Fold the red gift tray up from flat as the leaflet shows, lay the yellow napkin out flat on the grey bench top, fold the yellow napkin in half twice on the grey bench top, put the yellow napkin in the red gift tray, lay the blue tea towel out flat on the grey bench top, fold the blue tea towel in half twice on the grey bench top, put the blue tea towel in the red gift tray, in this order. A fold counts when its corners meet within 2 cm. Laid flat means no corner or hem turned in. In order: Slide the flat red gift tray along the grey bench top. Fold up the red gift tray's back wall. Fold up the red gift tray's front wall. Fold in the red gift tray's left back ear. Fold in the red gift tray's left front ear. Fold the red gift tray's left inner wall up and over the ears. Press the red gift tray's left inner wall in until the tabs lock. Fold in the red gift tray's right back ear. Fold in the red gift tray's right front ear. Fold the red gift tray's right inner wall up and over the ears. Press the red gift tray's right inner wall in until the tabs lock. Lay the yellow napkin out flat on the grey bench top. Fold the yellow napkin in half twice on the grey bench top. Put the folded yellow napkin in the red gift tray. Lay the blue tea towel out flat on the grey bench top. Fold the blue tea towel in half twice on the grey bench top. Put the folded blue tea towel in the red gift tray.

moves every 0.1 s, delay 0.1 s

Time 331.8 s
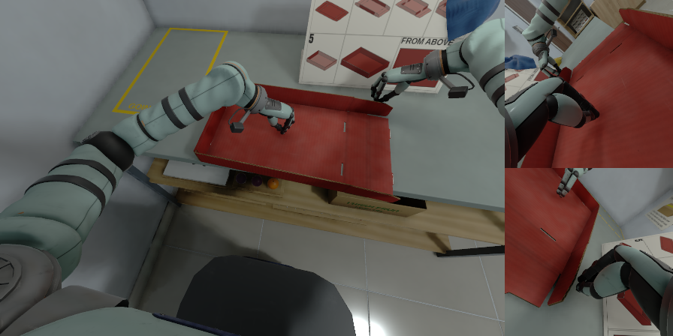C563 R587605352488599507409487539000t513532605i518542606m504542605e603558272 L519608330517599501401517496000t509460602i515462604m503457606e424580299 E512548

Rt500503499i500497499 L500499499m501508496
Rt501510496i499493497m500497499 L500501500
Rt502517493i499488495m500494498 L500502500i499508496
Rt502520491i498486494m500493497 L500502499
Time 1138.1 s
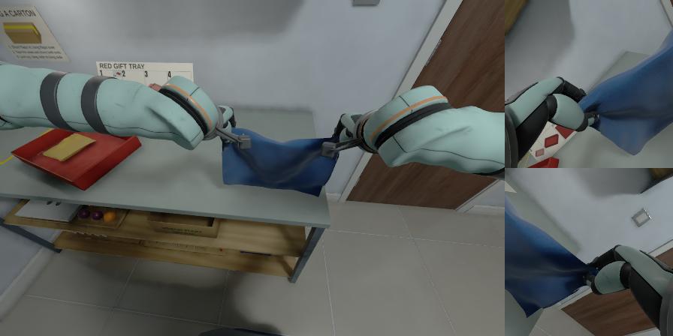C547 R548571326505597525513474596000t515548598i519561609m503549606e614543269 L489570336504597524485524404000t514464602i519453605m504454604e408524294 E508536

R499498497 L499498497
R497500489498500500500 L497500490499500500500
R495501481497500500500 L496501482497500501500
R494500478496500500500 L495502479496500501500
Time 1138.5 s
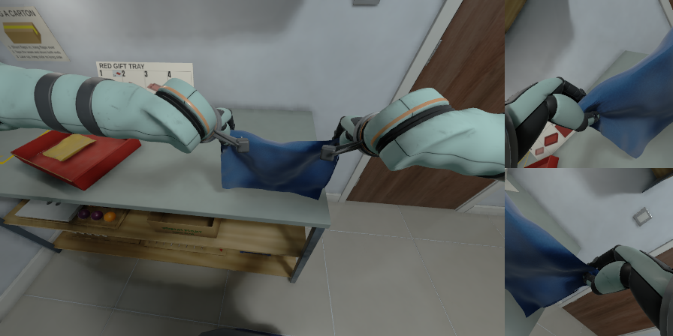C547 R547572323504597523513476596000t515548598i519561609m503549606e614543268 L488571333504597523485523404000t514464602i519453605m504454604e408523294 E508536

R495501478496500501500 L494502479496500501500
R495502479496500501500 L494502479496500501500
R495502479496500500500 L495502479496499501500
R494502479496500500500 L495501479496499500500
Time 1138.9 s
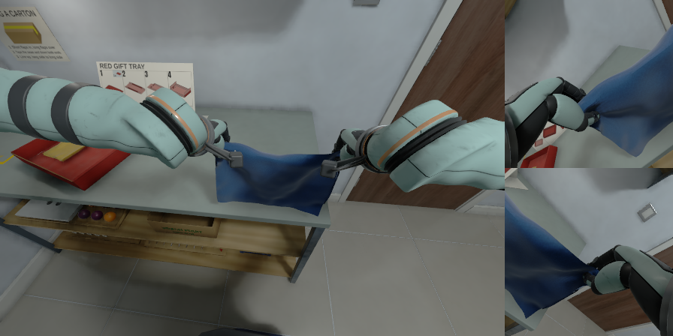C547 R545573314504598518513482597000t515548598i519562609m503549606e614539268 L486572324502598517485518403000t514464602i519453605m504454604e406522292 E508536

R494503480495500500500 L494502479496500500500
R495509484494500500500 L496508483496500501500
R497514489494500501500 L499515488495500501500
R499518491494500501500 L500519491494500501500
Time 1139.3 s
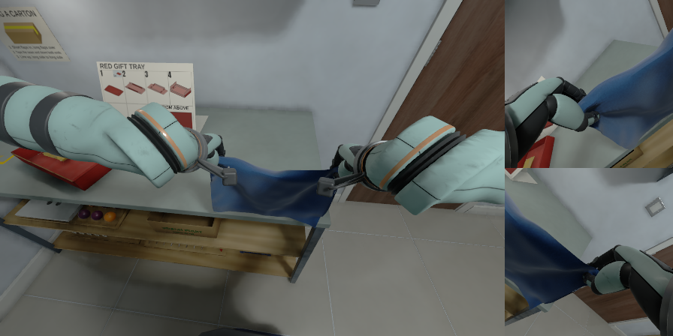C547 R543576307503599511513489598000t515548598i519562609m503549606e613537269 L484576316502599512486512402000t514464602i519453605m504454604e405520291 E508536

R499519492495500501500 L499519491494500501500
R499517495496500501500 L499517494496500501500
R500515497 L500515498497500500500
R500514499498500500500 L500515500498500500500
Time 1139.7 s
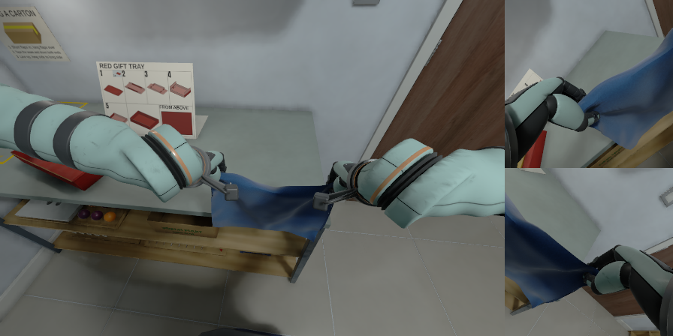C547 R542585304502600504513496599000t515548598i519562609m503549606e613541269 L483584313500600504485504401000t514464602i519453605m504454604e406524293 E508536

R500514499 L499515500
R500515499498500500500e501518500 L499515500498500500500
R500516500 L500516500
R500516500499500500500 L500515500499500500500
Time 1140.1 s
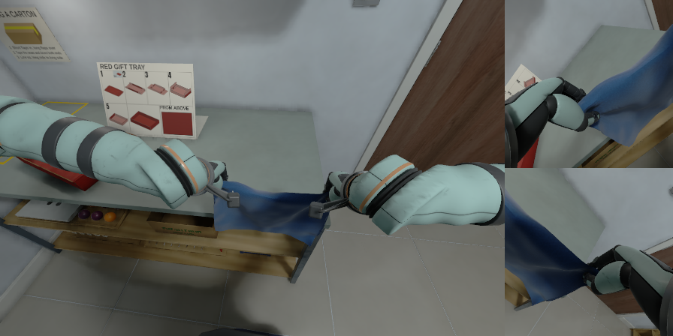C547 R542594304502600501513499599000t515548598i519562609m503549606e613549270 L483593314500600501485501401000t514464602i519453605m504454604e406530295 E508536

R501515500499500501500 L500515500498500501500
R501514504498500501500 L501514504
R501514509498500500500 L501513508498500500500
R500513511498500500500 L501513510498500500500
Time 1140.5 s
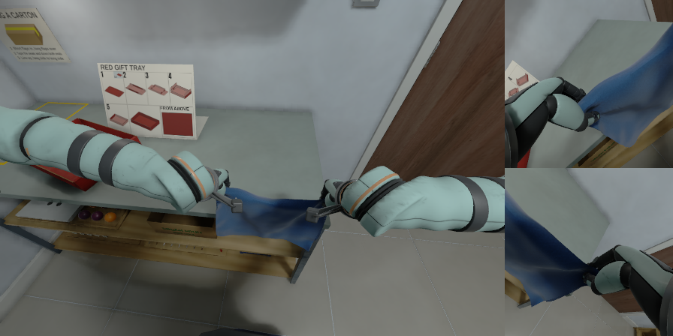C547 R543601307501600498513502599000t515548598i519562609m503549606e613555270 L484600316499600498486498401000t514464602i519453605m504454604e407535297 E508536

R501513511498500500500 L501514510498500500500
R501513510498500501500 L501513510498500500500
R501513510498500501500 L501513511498500500500
R502512512498500500500 L502511512498500500500
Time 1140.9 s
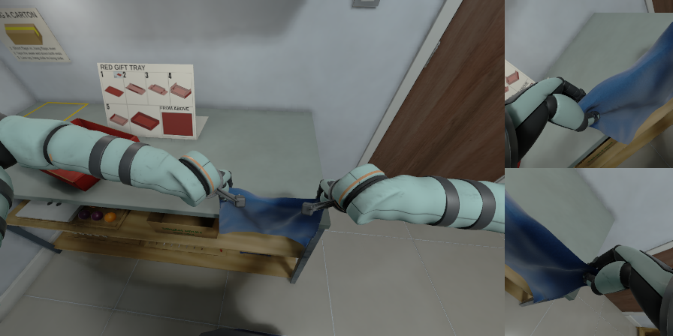C547 R543608311501600494513506599000t515548598i519562609m503549606e613560270 L484607321499600494486494401000t514464602i519453605m504454604e408540298 E508536

R502510514498500500500 L502510514498500500500
R502509515498500501500 L502509515497500500500
R502509515497500501500 L502509515497500500500
R502509515497500500500 L503509515498500500500
